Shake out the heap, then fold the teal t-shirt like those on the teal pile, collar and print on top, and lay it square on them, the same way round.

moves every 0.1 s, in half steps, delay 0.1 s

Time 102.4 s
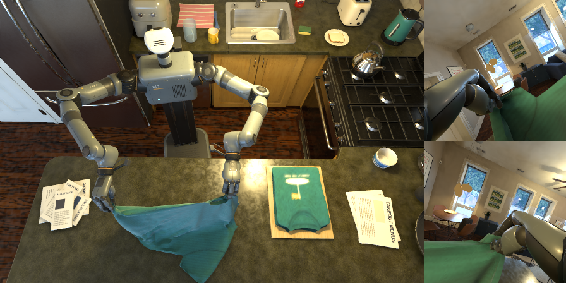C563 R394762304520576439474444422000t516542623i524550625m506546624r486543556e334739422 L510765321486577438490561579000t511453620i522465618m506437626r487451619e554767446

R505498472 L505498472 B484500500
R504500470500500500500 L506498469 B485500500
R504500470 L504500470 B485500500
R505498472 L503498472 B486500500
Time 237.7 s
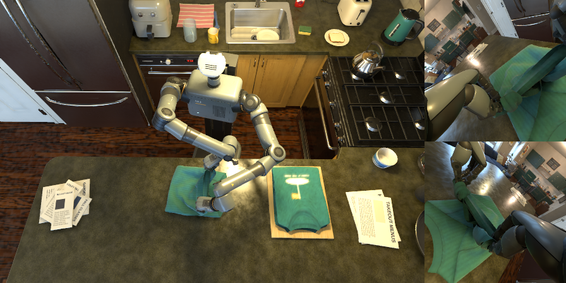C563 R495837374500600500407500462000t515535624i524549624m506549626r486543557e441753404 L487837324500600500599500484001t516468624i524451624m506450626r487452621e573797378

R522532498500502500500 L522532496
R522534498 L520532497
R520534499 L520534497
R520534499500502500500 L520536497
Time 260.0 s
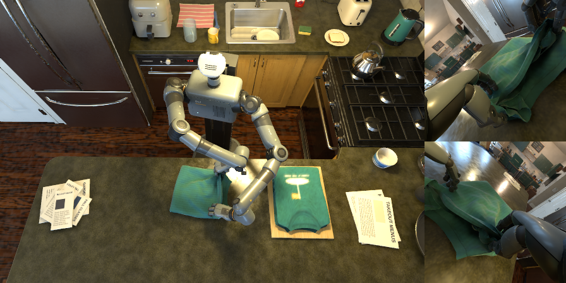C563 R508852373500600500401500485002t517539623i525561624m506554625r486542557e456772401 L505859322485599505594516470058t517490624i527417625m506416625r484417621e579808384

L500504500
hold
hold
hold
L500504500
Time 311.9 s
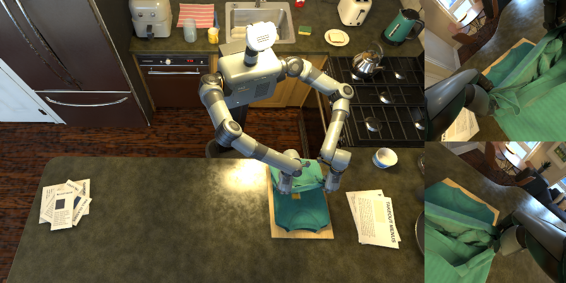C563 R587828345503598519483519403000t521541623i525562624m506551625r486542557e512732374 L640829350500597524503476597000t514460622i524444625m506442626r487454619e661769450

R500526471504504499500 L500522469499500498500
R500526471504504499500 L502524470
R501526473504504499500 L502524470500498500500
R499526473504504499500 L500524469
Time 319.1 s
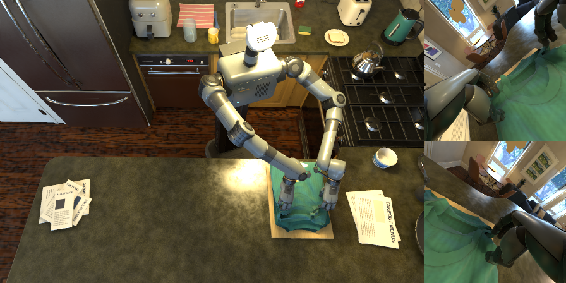C563 R589839329497599490477490403041t517518623i526576624m506576624r487540567e527741379 L639840332500600495510505599041t517481623i526425624m506424625r485424621e654779446

hold
R499500498
hold
hold
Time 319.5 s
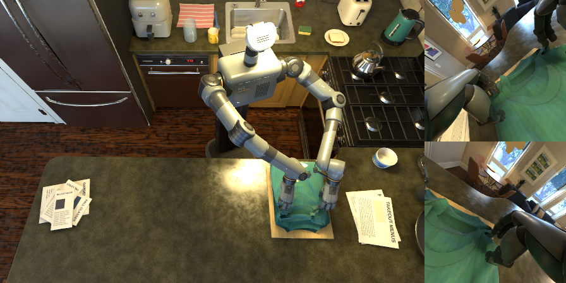C563 R589839329497599490477489403041t517518623i526576624m506576624r487540567e527741379 L639840332500600495510505599041t517482623i526425624m506424625r485424621e654780446

R500502500 L502502499
R498506501 L500506500
R498510501 L499510498
R499514498 L501514496
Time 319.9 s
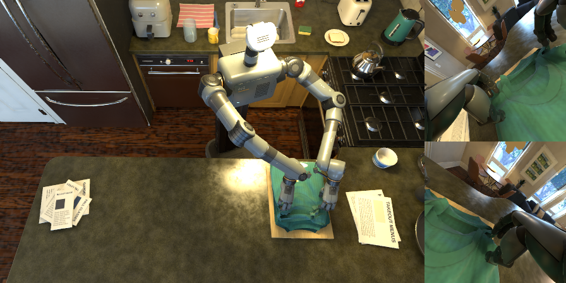C563 R589839329497599490477490403041t517518623i526576624m506576624r487540567e527742379 L639841332500600495510505599041t517482623i526425624m506424625r485424621e654780446

R499516498499500498500 L500516494
R499518498 L498516494
R499518498 L499516496
R499514498 L499514498
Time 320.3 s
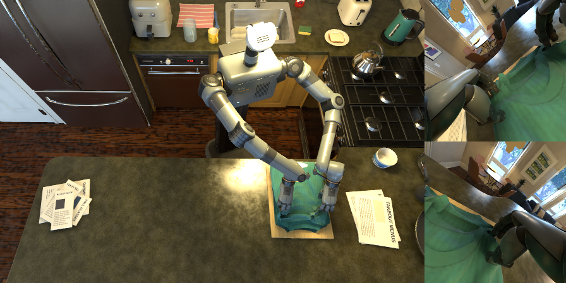C563 R589843328498599490477490403041t517518623i526576624m506576624r487540567e528744379 L639844331500600495510505599041t517482623i526425624m506424625r485424621e653781444

R499510498 L502510499
R499508498 L499506498498500501500
L498504499
hold
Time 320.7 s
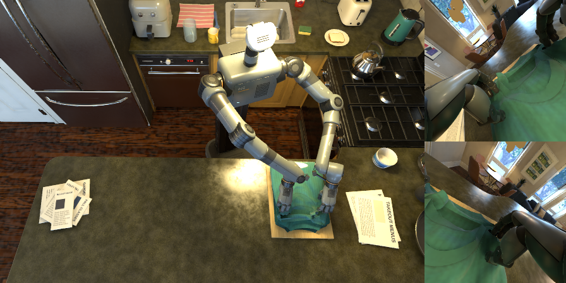C563 R589846328498599490477490403041t517518623i526576624m506576624r487540567e528747379 L639847330500600495510505599041t517482623i526425624m506424625r485424621e652782444

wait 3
Rt500505500i500496500m500496500 Lt500495500i500504500m500505500r500505500
hold
Ri500496500m500496500 Li500504500m500505500r500505500
Rt500504500i500496500m500496500 Lt500496500i500504500m500505500r500505500
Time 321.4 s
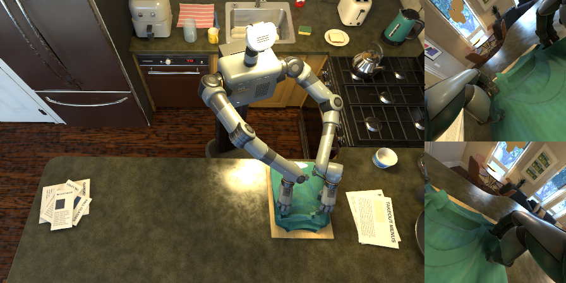C563 R589846328498599490477489403035t517521623i526573624m506573624r487540567e528747379 L639847330499600495510505599035t517479623i526428624m506428625r485427621e652782444

Ri500496500m500496500 Li500504500m500505500r500505500
Rt500503500i500496500m500496500 Lt500496500i500504500m500505500r500505500
Rt500503500i500496500m500496500 Lt500496500i500504500m500505500r500505500
Rt500504500i500496500m500496500 Lt500496500i500504500m500505500r500505500
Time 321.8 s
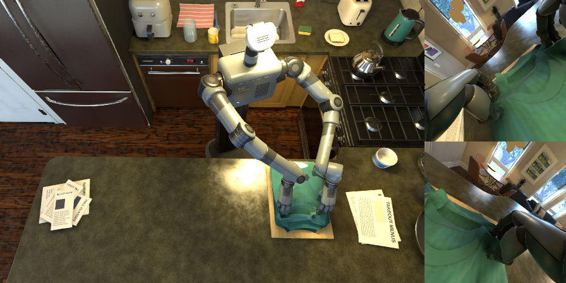C563 R589846328498599490477489403027t517525623i525568624m506568624r487540567e528747379 L639847330499600495510505599026t517475623i525432624m506434625r486433621e652782444

Ri500496500m500496500 Lt500496500i500504500m500505500r500505500
Rt500504500i500496500m500496500 Lt500496500i500504500m500505500r500505500
Rt500504500i500495500m500496500 Lt500496500i500505500m500505500r500505500
Rt500504500i500495500m500496500 Lt500495500i500505500m500505500r500505500
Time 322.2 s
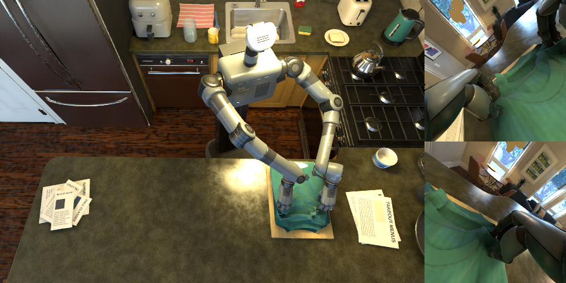C563 R589846328498599490477489403018t517529623i525564625m506563624r487540567e528747379 L639847330499600495510505599016t517471624i525437625m506440625r486439621e652782444

Rt500504500i500495500m500496500 Lt500495500i500505500m500505500r500506500
Rt500504500i500495500m500496500 Lt500495500i500505500m500506500r500506500
Rt500504500i500495500m500496500 Lt500495500i500505500m500506500r501506500
Rt500505500i499494500m500496500 Lt500495500i499505500m500506500r501506500
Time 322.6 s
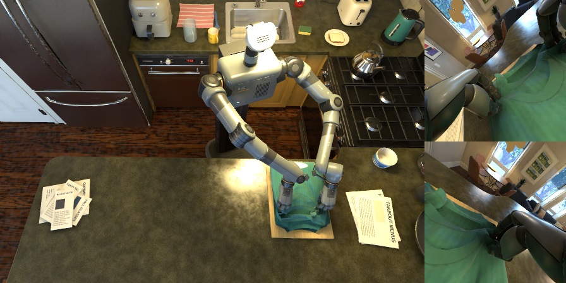C563 R589846328498599490477489403009t517533624i524558625m506558624r487540567e528747379 L639847330499600495510505599004t517465624i524443625m506446625r487446621e652782444

Rt500505500i499494500m500496500 Lt500495500i499506500
Rt500506500i499493499m500495500 Lt500495500i499506499m500503499
Rt500507499i499493498m500495500 Lt500494500
Rt500503499m500494500 Lt500493500i500504499
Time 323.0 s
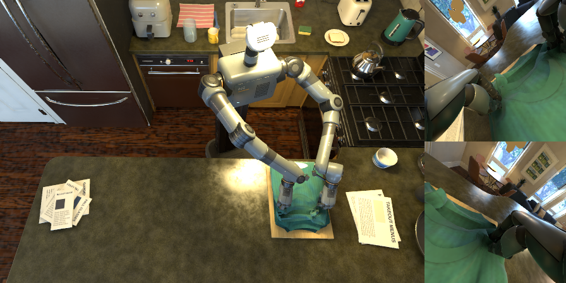C563 R589846328498599490477489403003t516535625i524554626m506554625r487540567e528747379 L639847330499600495510505599000t517461624i524449625m506451625r487452621e652782444

Rt501505499i500496499m500495499 Lt501492498i500504499m500503499
Rt502517495i499492497m500494496r500500498 Lt503479492i499513495m500507497
Rt504531488i499485494m500488492r500500497 Lt505466482i498522490m500511494
Rt506543478i498477489m500482488r500500497 Lt507459475i498526486m500513491
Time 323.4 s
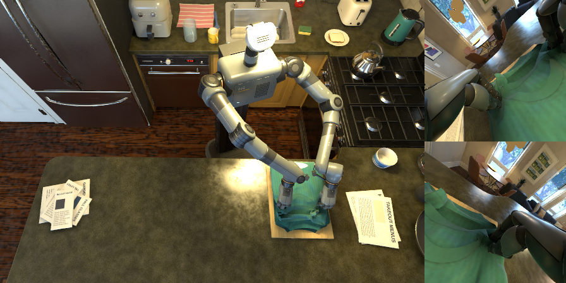C563 R589846328498599490477489403001t516535625i524552625m506552626r487540567e528747379 L639847330499600495510505599000t516458625i524449625m506451626r487452621e652782444

Rt507543476i498476488m500481487r500500497 Lm500513492
Rr500500497 Lt508462477
Rm500481488r500500497
Rr500500497
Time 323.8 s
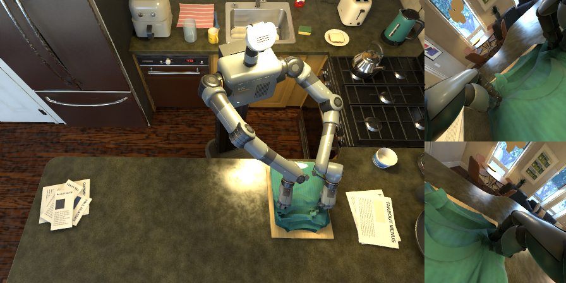C563 R589846328498599490477489403000t516538624i524552625m506552625r487540563e528747379 L639847330499600495510505599000t515454623i524449625m506451625r487452621e652782444

Rr500500497
R498498501 L500498500
R500496500r500501498 L500496500
R499492498502500499500r500501498 L499492498
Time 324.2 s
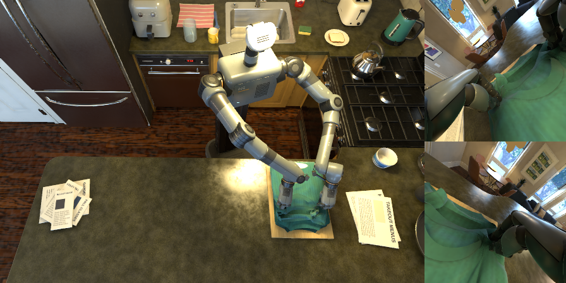C563 R589846328498599490477490403000t516538624i524552625m506552625r487540559e528747379 L639847330499600495510505599000t515454623i524449625m506451625r487452621e652782444

R499488498 L499488498
R499486498502500499500r500501499 L499484498
R499484498502500499500 L499480498
R499484496504500499500r500501499 L501480498
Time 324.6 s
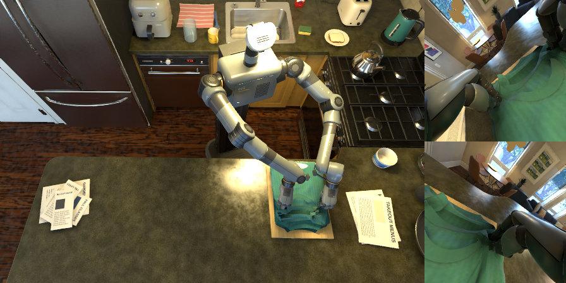C563 R589843328498600491477491403000t516538624i524552625m506552625r487542557e527745379 L639844330499600495510506599000t515454623i524449625m506451625r487452621e652781444

R499484496 L501482498
R499486496 L499486498
R499490498 L499490498
R500494500502500499500 L499494498e503490497
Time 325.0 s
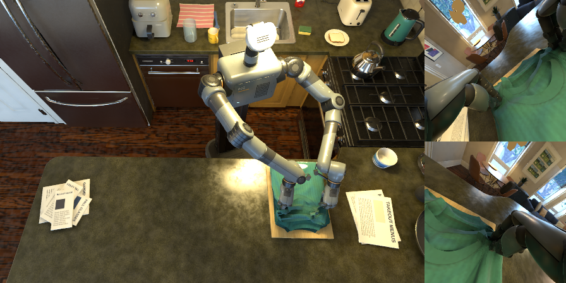C563 R589840327499600492477492403000t516538624i524552625m506552625r486543556e526743378 L639841329499600495510506599000t515454623i524449625m506451625r487452621e653780443

Lt502503501i500499500m500498499r500496500
hold
hold
Lt501498499i500503499
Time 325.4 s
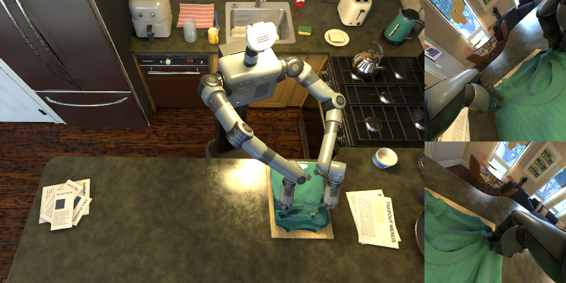C563 R589839327499600493477493403000t516538624i524552625m506551625r486543556e525743378 L639840329499600495510505599000t516457624i524447625m506449625r487450621e653779443

Lt501491496i499507497m500503498
Lt502486495i499509496m500504498
L499498502t504476489i499515493m500507496
Lt505471485i499518491m500508495
Lt504476488i499516493m500507496
Lt505474487i499518492m500508496
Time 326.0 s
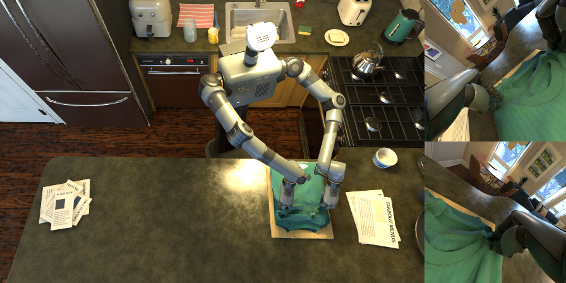C563 R589839327499600493477493403000t516538624i524552625m506551625r486543556e525743378 L639840329499600495510506599000t515454622i524448625m506449624r487448621e653779443

Lt506472485i498519491m500509496
Lt505475487i499518492m500508496
Lt504479490i499515493m500507496
Lt504480490
Lt505479490
Lt505476488i499517492m500508496
Lt505474487i499518492m500509496
Lt505475487
Lt505478489i499516493m500508496
Lt504483492i499513494m500506497
Lt504482492
Lt504481491i499514494m500507497
Lt505478489i499516493m500508496
Lt504478490i499515493
Lt504481491i499514494m500507496
hold
Lt504480491i499514494
Lt504479490i499515493
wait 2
Lt505478489i499516493
Lt505477489m500508496
hold
Lt504479490i499515493m500507496
Lt504481492i499514494m500507497
Lt504480491i499515494
Lt504481491i499514494
Lt503488495i499510496m500505497
Lt503489496i499509496m500504498
Lt503486494i499511495m500505497
Lt503484493i499512495
Lt504482492i499513495m500506497
Lt504479491i499515494m500507497
Lt504482492i499514494m500506497
Lt503485494i499512495m500505497
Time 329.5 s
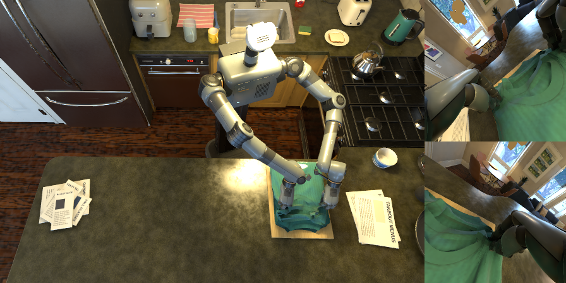C563 R589839327499600493477493403000t516538624i524552625m506551625r486543556e525743378 L639840329499600495510505599000t515454623i524448625m506449625r487448621e653779443

Lt503489496i499509496m500504498
Lt503487495i499511496m500505498
L500502500504500499500t503489495i499508496m500503498r500498500
L501506502508498498500t502503499i500496500m500493500r499491500
L499508502510498499500t501521501i502483500m500482500r498483500
L499510502512500499500t501526502i502479500m500479502r498480500
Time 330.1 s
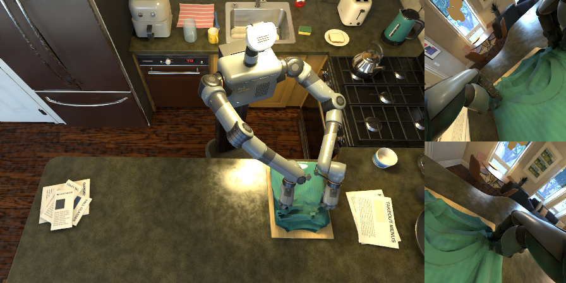C563 R589839327499600493477493403000t516538624i524552625m506551625r486543556e525743378 L639841329500600498509502600000t516456622i524445625m506445624r487443621e653778442

L501506502510500499500t500523501i502482500m500485500
L501502502m500491500r499492500
Lm500496499
hold
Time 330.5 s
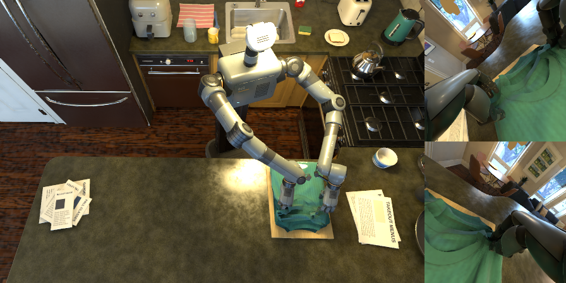C563 R589839327499600493477493403000t516538624i524552625m506551625r486543556e525743378 L639842330500600504509496600040t517481624i526424625m506425625r485425621e652778440

hold
L500502500
L500506500
L500510500
L500512500
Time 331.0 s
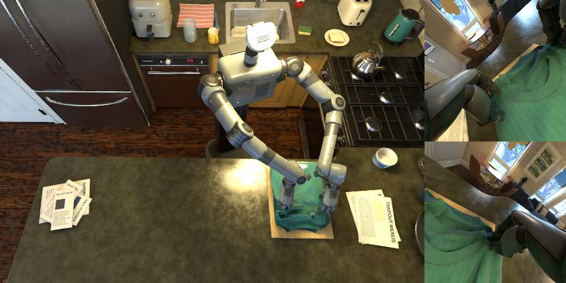C563 R589839327499600493477493403000t516538624i524552625m506551625r486543556e525743378 L639842330500600504509496600042t517482623i526424625m506424625r485425621e652778440

L500512500
L500512500
L500510500
L500510500500502500500
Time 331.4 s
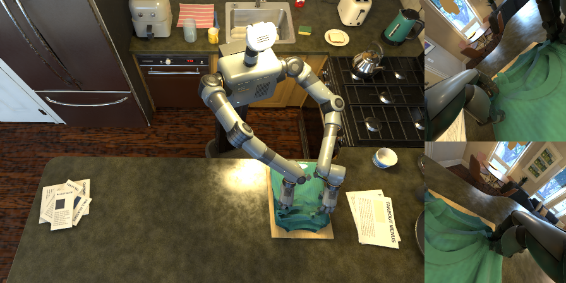C563 R589839327499600493477493403000t516538624i524552625m506551625r486543556e525743378 L639845330500600504509496600042t517482623i526424625m506424625r485425621e651779439

L500510500
L498510501
L498512501
L500512500
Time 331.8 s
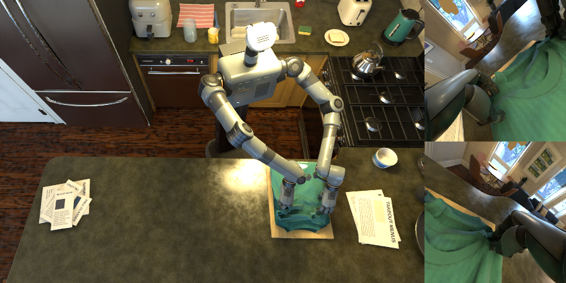C563 R589839327499600493477493403000t516538624i524552625m506551625r486543556e525743378 L639848330500600504510496599042t517482623i526424625m506424625r485425621e650780439

L500510500
L500508500
hold
hold
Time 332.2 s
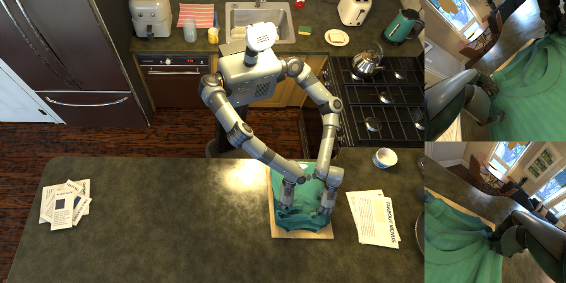C563 R589839327499600493477493403000t516538624i524552625m506551625r486543556e525743378 L639850330500600504510496599042t517483623i526424625m506424625r485425621e649781439

hold
Lt500499500
Lt500494500i499507500m500505500r501506500
hold
Li499507499m500505500r501506500
Lt500495500i499507499m500505500r501506500
